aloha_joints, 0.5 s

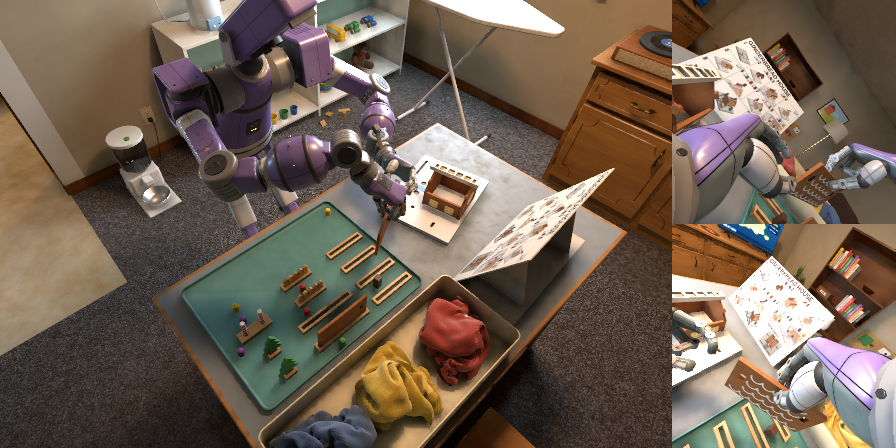R joints 114 14 -71 75 -113 72 -156, 625 52 1034, 0 1 -100, 82 57 0, 2, tips 16 38 124, 23 55 126, 7 55 125, -10 42 56. L joints 37 57 -30 123 148 25 -7, 546 164 995, 57 -82 0, -82 -57 -1, 26, tips 15 -26 124, 23 -67 125, 6 -67 125, -10 -40 66. Torso joints 401. Base. Camera 1111 -478 1816, -52 40 -76, 61 79 -1
[0.645, 0.988, -0.529, 2.142, 2.575, 0.444, -0.115, 0.27, 0.015, -0.026, 0.124, 0.023, -0.067, 0.125, 0.006, -0.067, 0.125, -0.010, -0.040, 0.066, 1.998, 0.252, -1.234, 1.312, -1.977, 1.260, -2.722, 0.02, 0.016, 0.038, 0.124, 0.023, 0.055, 0.126, 0.007, 0.055, 0.125, -0.010, 0.042, 0.056, 0.401, 0.000, 0.000, 0.000]

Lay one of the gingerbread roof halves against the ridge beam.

[0.706, 0.977, -0.581, 2.126, 2.621, 0.455, -0.140, 0.27, 0.015, -0.026, 0.124, 0.023, -0.067, 0.125, 0.006, -0.067, 0.125, -0.010, -0.040, 0.067, 1.998, 0.253, -1.234, 1.314, -1.978, 1.259, -2.721, 0.00, 0.017, 0.055, 0.118, 0.022, 0.047, 0.123, 0.006, 0.045, 0.121, -0.010, 0.042, 0.056, 0.401, 0.000, 0.000, 0.000]
